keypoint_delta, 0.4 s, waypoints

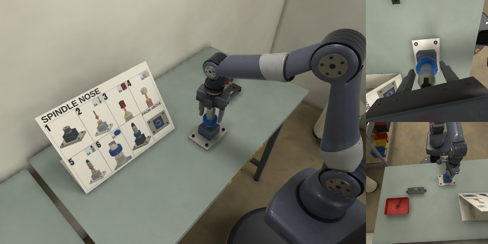R 107 686 672, 0 100 0, 87 0 -50, 65. Base. Camera 800, 0 73 68, 100 0 0

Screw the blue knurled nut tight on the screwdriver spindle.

R500501500489501452511501548 B500500500
